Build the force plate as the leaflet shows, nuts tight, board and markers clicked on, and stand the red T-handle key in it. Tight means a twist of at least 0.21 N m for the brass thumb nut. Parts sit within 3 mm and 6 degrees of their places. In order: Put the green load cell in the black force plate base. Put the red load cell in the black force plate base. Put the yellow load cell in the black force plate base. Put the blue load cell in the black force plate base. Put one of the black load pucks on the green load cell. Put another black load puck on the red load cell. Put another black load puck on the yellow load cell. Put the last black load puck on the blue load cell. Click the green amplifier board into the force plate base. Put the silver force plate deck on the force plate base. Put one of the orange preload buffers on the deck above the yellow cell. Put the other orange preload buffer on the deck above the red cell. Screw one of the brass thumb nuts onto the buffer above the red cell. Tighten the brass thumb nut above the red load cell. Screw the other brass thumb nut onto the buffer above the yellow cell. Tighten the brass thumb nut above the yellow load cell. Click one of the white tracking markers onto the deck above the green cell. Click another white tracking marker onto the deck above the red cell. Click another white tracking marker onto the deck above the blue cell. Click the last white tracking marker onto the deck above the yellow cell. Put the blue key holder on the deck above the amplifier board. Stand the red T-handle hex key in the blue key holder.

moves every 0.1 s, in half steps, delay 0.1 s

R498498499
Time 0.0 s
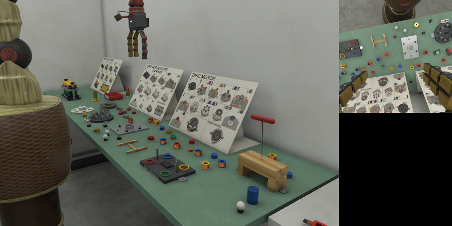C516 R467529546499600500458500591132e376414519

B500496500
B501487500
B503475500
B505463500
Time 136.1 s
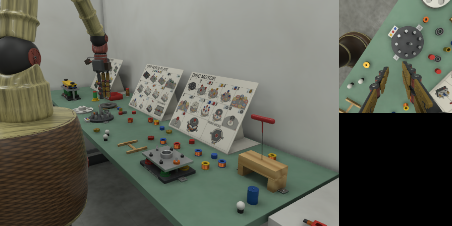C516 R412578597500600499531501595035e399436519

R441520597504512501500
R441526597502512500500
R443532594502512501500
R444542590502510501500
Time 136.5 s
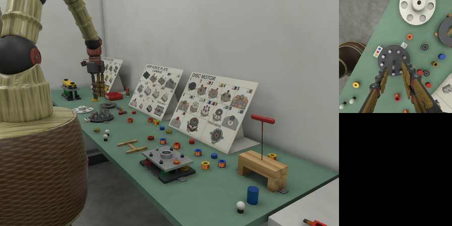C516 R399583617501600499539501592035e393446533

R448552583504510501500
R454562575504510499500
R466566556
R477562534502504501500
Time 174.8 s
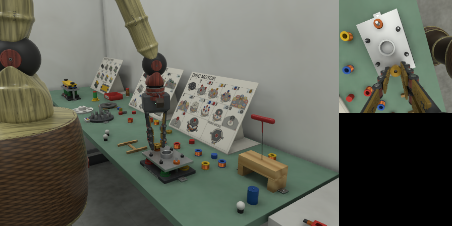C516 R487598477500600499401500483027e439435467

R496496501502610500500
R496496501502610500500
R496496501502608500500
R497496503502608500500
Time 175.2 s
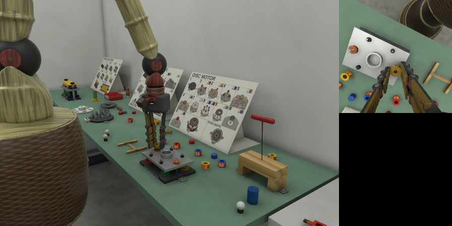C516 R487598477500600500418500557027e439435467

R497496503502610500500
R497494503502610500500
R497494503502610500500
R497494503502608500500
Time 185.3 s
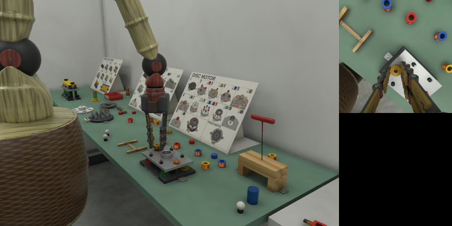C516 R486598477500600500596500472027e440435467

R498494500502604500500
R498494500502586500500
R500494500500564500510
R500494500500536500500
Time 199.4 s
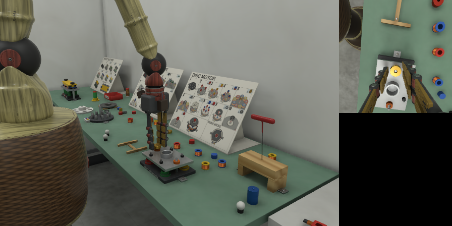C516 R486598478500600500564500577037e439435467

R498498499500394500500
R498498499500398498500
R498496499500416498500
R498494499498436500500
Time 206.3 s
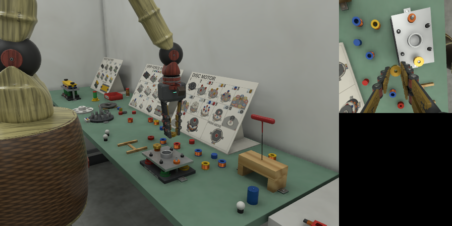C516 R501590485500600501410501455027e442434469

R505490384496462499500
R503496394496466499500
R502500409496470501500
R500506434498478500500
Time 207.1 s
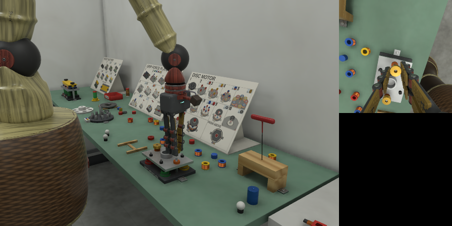C516 R503591451499600501434500425027e444435453

hold
hold
hold
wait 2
R497496503
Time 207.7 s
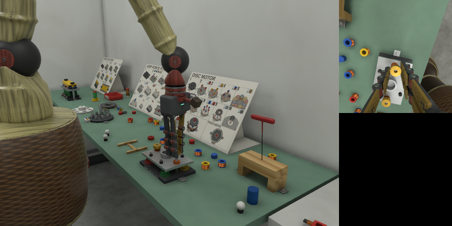C516 R503592451500600500434500425027e444436453

hold
R497498503
hold
hold
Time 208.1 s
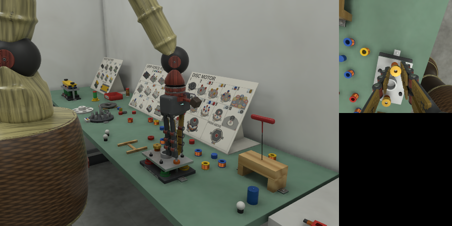C516 R503593451499600500434500425027e444436453

R500500502
R501506504
R500512502
R500516502
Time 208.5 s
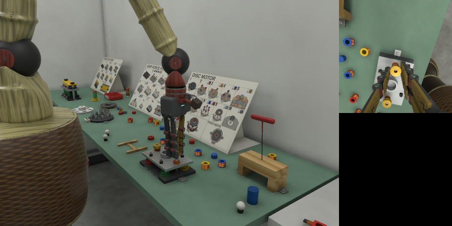C516 R503594452499600500434500425027e445436453

R498514500
R497512503500504498500
R497504503500528498500
R497502503502558500500
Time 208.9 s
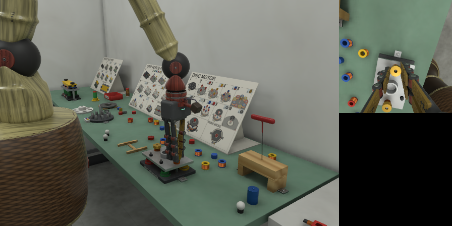C516 R504596452500600500432500427027e447438453

R497502503502586500500
R497502503502604500500
R497502503502614500500
R497502505502616500500
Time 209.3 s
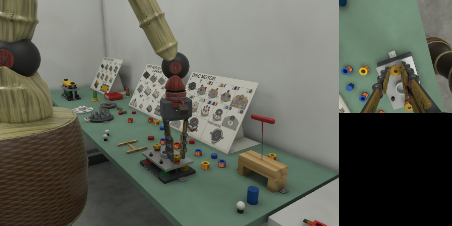C516 R504596451500600500402500482027e447438453

R497502505502616500500
R499502504502614500500
R499502504501614498500
R499502504501616498500
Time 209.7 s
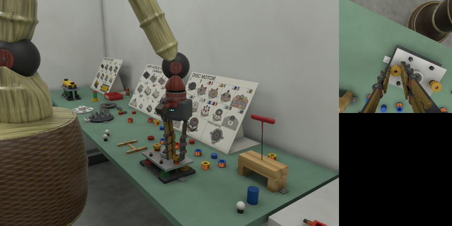C516 R503597451499600499420500560027e448438453

R499502504501616498500
R499502504501616498500
R501502504501616498500
R501502504501616498500
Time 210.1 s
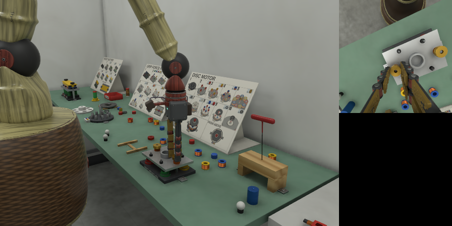C516 R503597451499600499490501599027e448438453

R501502504501614498500
R500502502501614498500
R500502502501616498500
R500502502501616498500
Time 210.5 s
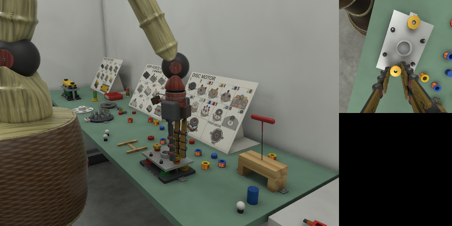C516 R503597452499600499566501575027e448438453

R500502502501616498500
R500502502501616498500
R500502502501616498500
R500502500501614498500
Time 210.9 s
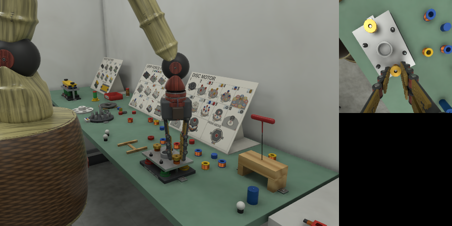C516 R503597452499600500600501503027e448438453

R500500500501614498500
R498500500502616500500
R498500500502616500500
R498500500501612498500
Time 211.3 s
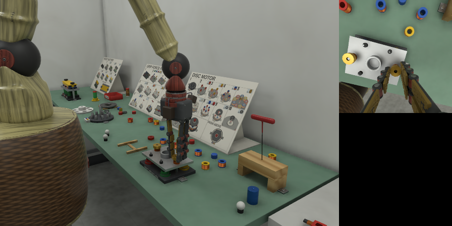C516 R504597452499600500570500429027e448438453

R498500500500592500500
R498500500500568500510
R496500501500538500500
hold
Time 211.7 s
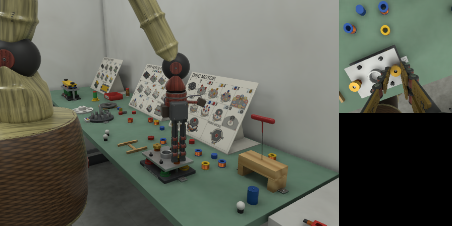C516 R504597452500600500518500402027e448438453

hold
hold
hold
R498496500
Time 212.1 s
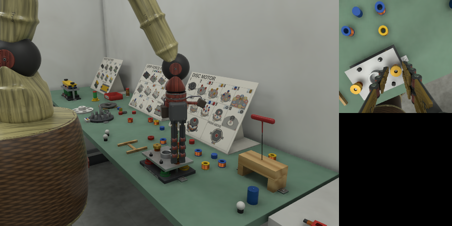C516 R504597452500600500516500401037e448439453

hold
hold
R498498500500484500500
R496498501500464498500
R496496501500434498500
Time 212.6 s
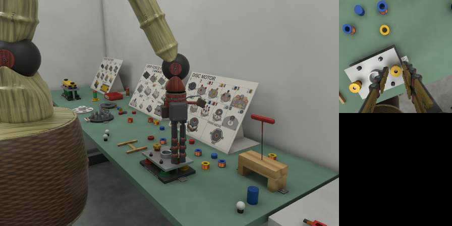C516 R504597452500600500523500403037e448439453

R496496501500408500500
R498496500500392500500
R498498499500390500500
R498498499498390500500
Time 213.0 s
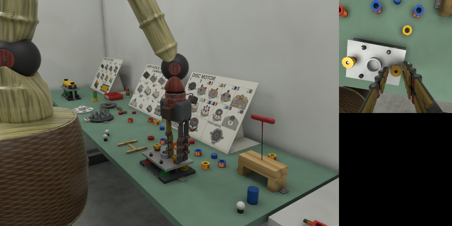C516 R504597452500600500578500438037e447438453

R498498500498390500500
R499496502500390500500
R498496500500390500500
R498496499500390498500
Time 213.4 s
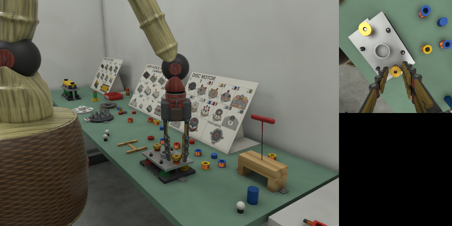C516 R504597452500600500599500512037e448439453

R498496500500390498500
R496496501498390500500
R496498501498390500500
R498498500500390500500
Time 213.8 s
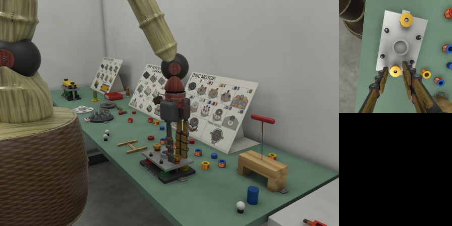C516 R503597452500600500560500580037e447438453

R498498500500390500500
R498496500498390500500
R498496500498390500500
R498496500500392498500
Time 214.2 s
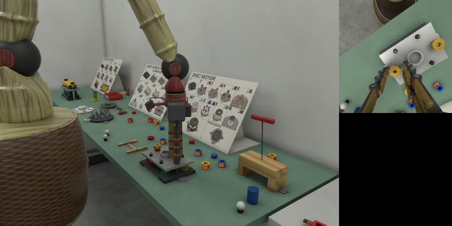C516 R503597452500600500486500599037e447438453

R498498500500392498500
R498498500500390500500
R498496500498390500500
R498496500498390500500
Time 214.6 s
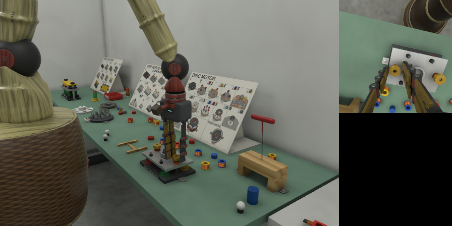C516 R503597452500600500420500559037e448439453

R498496500500390498500
R498496500500390500500
R498496499500390500500
R498498500498390499500
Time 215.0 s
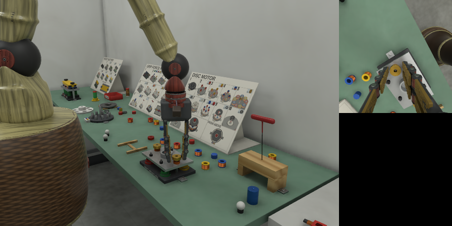C516 R503597452500600500401500484037e447438453

R498498500500390498500
R496496501500390500500
R498496500498394500500
R498498500498412500500
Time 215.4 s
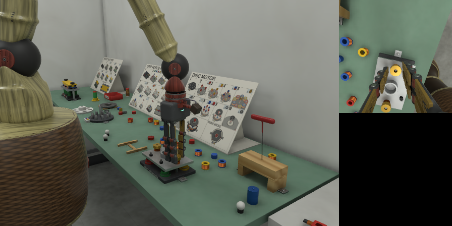C516 R503597452500600500442500419037e447438453

R498498500500436500500
R498496500500466500500
hold
hold
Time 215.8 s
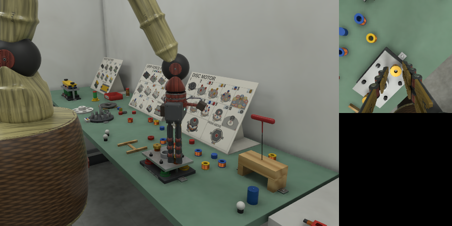C516 R504597452500600500478500403037e448439453

R496498501500500500463
hold
hold
R498496500
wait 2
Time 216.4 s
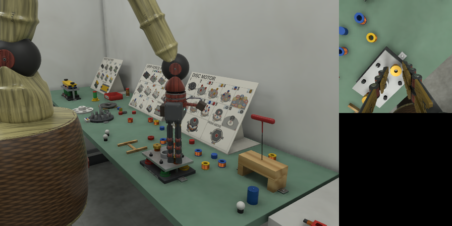C516 R503597452500600500478500402035e448439453

hold
hold
hold
hold
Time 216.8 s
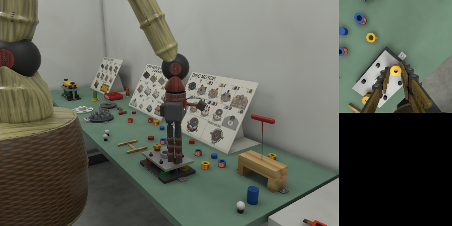C516 R503597452500600500478500403027e448439453

hold
hold
R498496500501528498500
R498496500501560498500
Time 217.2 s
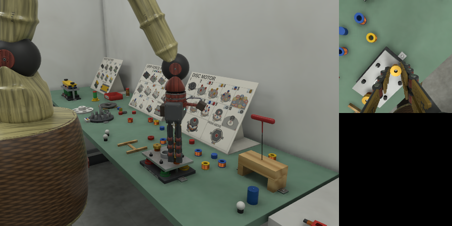C516 R503597452500600500478500403027e448439453

R498496500500586500500
R498496500502600500500
R498496500502606500500
R498496500502606500500
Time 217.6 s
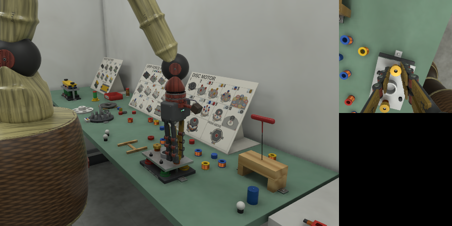C516 R504597452500600500430500429027e447438453

R496496501502608500500
R496496501502608500500
R496496501500608500500
R496496501500608500500
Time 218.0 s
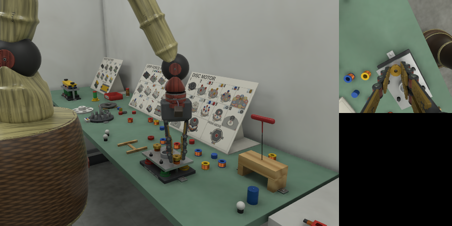C516 R504597452500600500400500499027e448438453

R496496501502608500500
R496496501502608500500
R494496501502608500500
R495496503502606500500
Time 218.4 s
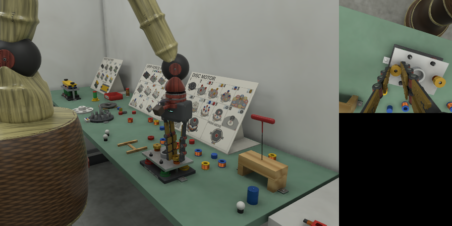C516 R504597452500600500428500569027e448438453

R495496503502606500500
R495496503502608500500
R497494503502608501500
R497494503502608501500
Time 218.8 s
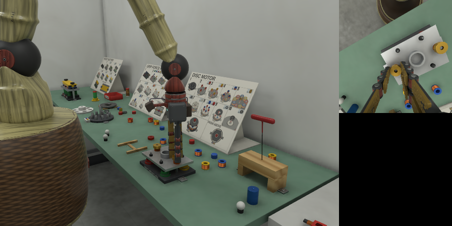C516 R504597451501600500497500600027e447438453

R497494503502608500500
R497494503502608500500
R497494505502608500500
R497494505502608500500
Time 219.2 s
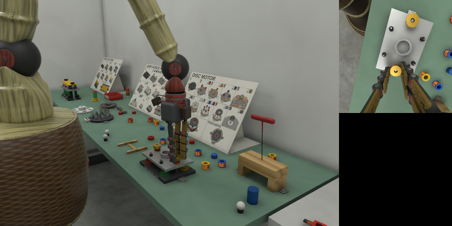C516 R504598451500600499568500573027e448439453

R497494505502606500500
R499494504501606498500
R499494504501608498500
R499494504501608498500
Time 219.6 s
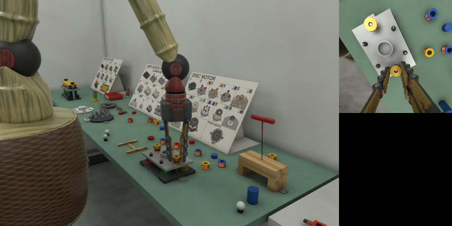C516 R503598451500600499600500505027e448439453

R499494502501608498500
R499494502501608498500
R499494502501608498500
R499494502502604500500
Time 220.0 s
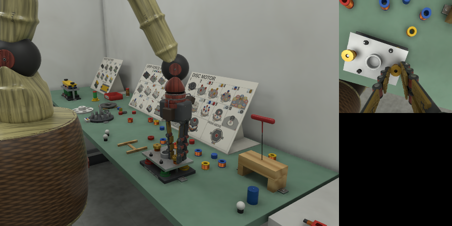C516 R503598452500600499574500433027e448439453

R499494502502586500500
R499494502501564498510
R499494502501536498500
hold
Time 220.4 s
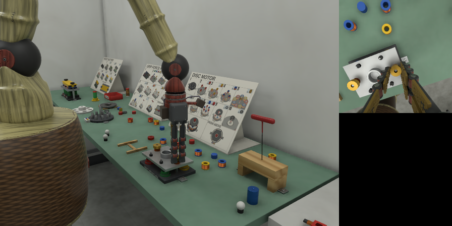C516 R503598452500600500521500402027e448439453

hold
R498492500500498500500
hold
hold
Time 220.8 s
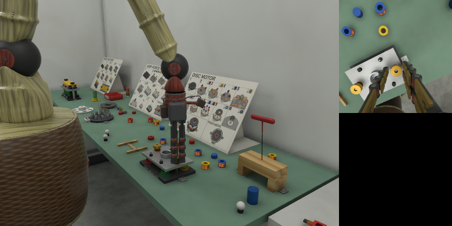C516 R503597452500600500516500401037e447438453

R498498500
hold
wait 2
R498498500500486500500
R498500500500464500500
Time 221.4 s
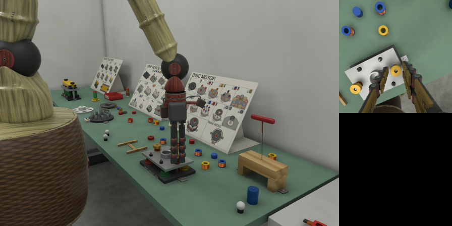C516 R503597452500600500516500401037e447438453

R498498500500432500500
R498498500500406500500
R498496500498394500500
R498496500498392500500
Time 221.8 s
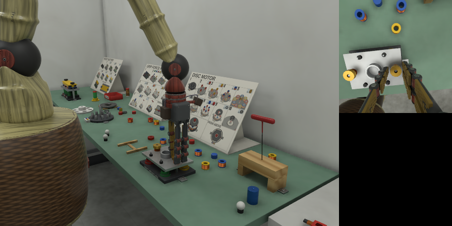C516 R504598452500600500557500418037e448439453

R498496500500390500500
R498498500500390500500
R496498501500390500500
R496496501500390500500
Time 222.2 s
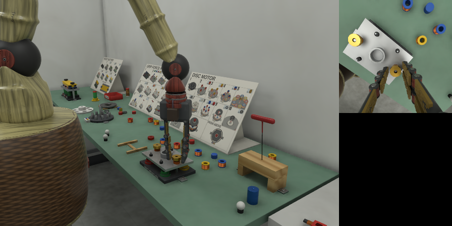C516 R504598452500600500598500483037e448439453

R498496500500390500500
R498496500500390498500
R498496500500390498500
R498496500498390500500
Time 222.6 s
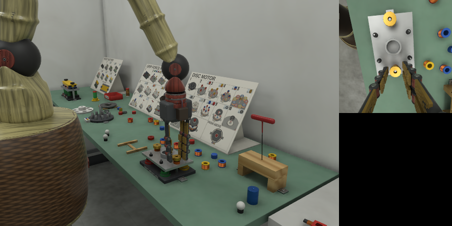C516 R504598452500600500581500558037e448439453

R498498500498390500500
R498498500500390500500
R498498499500390500500
R498496499500390500500
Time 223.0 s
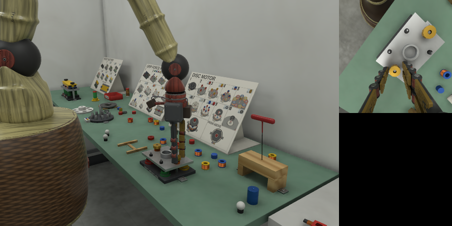C516 R504598452500600500515500599037e448439453

R498496500498390500500
R498496500498390499500
R499498502500390498500
R496496501500392500500
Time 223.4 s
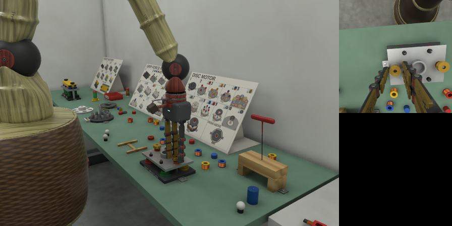C516 R504598452500600500440500580037e448439453

R498496500498392500500
R498496500498390500500
R498498500500390500500
R498498500500390500500
